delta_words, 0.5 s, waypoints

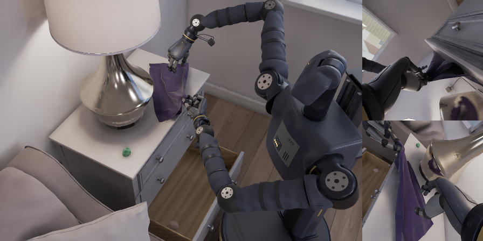R -5 1144 1333, -13 99 12, -69 0 -72, 43, tips 15 18 125, 24 76 125, 6 76 125, -10 40 66, -21 39 60. L 27 1163 1142, -72 -5 69, -67 -18 -72, 0, tips 13 -39 125, 24 -48 125, 6 -50 127, -10 -43 56, -22 -42 51. Camera 2007, 1 75 66, 100 -1 0

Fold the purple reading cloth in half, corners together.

R left 14 down 13 near 102 tipaway 1 ccw 18 tipleft 3 open 1t500500500i500500500m500500500r500500500l500500500 L right 0t507465482i494517492m497520488r500500500l500500500
